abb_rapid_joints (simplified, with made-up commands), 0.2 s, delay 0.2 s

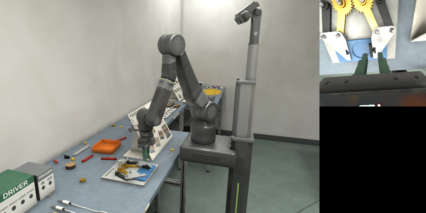R joints -55 41 114 0 25 55, 314 254 80, 0 0 -100, 0 -100 0, 23. Torso joints 534. Base. Camera -126 1334 644, 31 -92 -24, -95 -32 0
MoveAbsJ [-55.4,41.2,113.9,0.0,24.8,55.2], v10, fine, tool0;
g_MoveTo 23.3;
Set_torso [534.3];
Set_base [0.0,0.0,0.0];

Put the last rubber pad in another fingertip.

MoveAbsJ [-55.5,41.1,113.6,0.0,25.2,55.3], v10, fine, tool0;
Set_base [0.0,2.2,0.0];
